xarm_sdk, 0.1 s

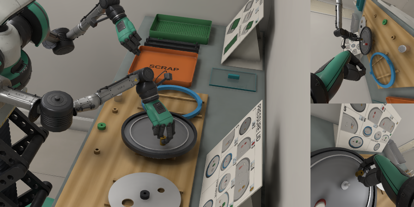R 626 -53 96, 0 1 -100, 77 -63 0, 13, tips 13 33 124, 24 61 125, 6 60 125, -9 41 57, -21 41 52. L 460 301 217, 63 13 -77, -20 98 1, 0, tips 12 -41 123, 17 -49 125, 7 -45 63, -10 -43 56, -22 -42 51. Base. Camera 781 -1452 1149, -11 83 -55, 98 17 6
right.set_servo_cartesian([626.1, -53.1, 95.9, -179.8, -0.3, 50.8])
right.set_gripper_position(112)
right.move_thumb(13.4, 33.1, 123.9)
right.move_index(24.0, 61.3, 125.4)
right.move_middle(5.8, 60.2, 124.6)
right.move_ring(-9.4, 41.1, 57.5)
right.move_little(-21.3, 40.5, 52.5)
left.set_servo_cartesian([459.9, 301.0, 216.6, 179.6, 40.0, -168.8])
left.set_gripper_position(0)
left.move_thumb(12.4, -41.4, 123.5)
left.move_index(17.2, -48.8, 124.5)
left.move_middle(6.6, -44.7, 63.0)
left.move_ring(-9.9, -43.1, 56.2)
left.move_little(-21.9, -41.9, 51.0)
base.move(0.0, 0.0, 0.0)

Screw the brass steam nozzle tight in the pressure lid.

right.set_servo_cartesian([625.7, -51.1, 96.5, -180.5, -0.3, 27.8])
right.set_gripper_position(0)
right.move_thumb(17.6, 45.4, 119.9)
right.move_index(22.9, 53.0, 123.3)
right.move_middle(5.5, 55.5, 122.3)
right.move_ring(-10.4, 42.0, 56.7)
right.move_little(-21.2, 41.4, 50.7)
left.set_servo_cartesian([459.7, 301.2, 216.5, 179.7, 40.0, -168.8])
left.move_thumb(18.4, -66.6, 111.7)
left.move_index(22.1, -25.0, 111.2)
left.move_middle(6.6, -44.6, 63.2)
left.move_ring(-10.0, -43.2, 56.2)
left.move_little(-21.6, -41.9, 51.0)
base.move(0.0, 0.1, 0.0)
